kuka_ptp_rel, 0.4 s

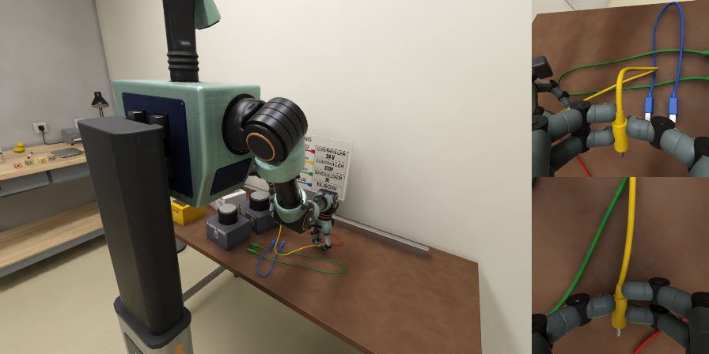R joints 27 -7 54 -6 -81 -52, 548 -173 28, 0 0 -100, 56 83 0, 5, tips 0 -12 129, 12 9 130, -12 10 130. L joints 41 -10 34 33 -96 -71, 509 -6 123, -38 -59 -71, -35 80 -48, 5, tips 0 12 128, 12 -10 130, -12 -11 130. Torso joints 885. Base. Camera -328 -513 717, 75 55 -38, 60 -80 2

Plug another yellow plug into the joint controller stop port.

R: PTP_REL {A1 -2.04, A2 -0.49, A3 7.33, A4 -0.54, A5 -4.41, A6 -0.77}
R: GRIP(0.0)
L: PTP_REL {A1 -2.62, A2 -0.35, A3 8.01, A4 -0.54, A5 -4.02, A6 2.52}
L: GRIP(0.0)
